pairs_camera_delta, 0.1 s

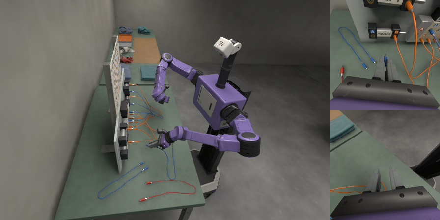R 7 -82 1375, 26 10 96, 90 32 -28, 28. L -82 209 1019, -80 39 45, 12 -63 77, 10. Base. Camera 954, 8 -77 -64

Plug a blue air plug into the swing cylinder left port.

R: position x=+0 y=+0 z=+0 | L: position x=-23 y=+5 z=-3 rotation rx=-0.2 ry=-2.2 rz=-2.7 grip=-10 | base forward=+0 left=+0 turn_left=+0.0
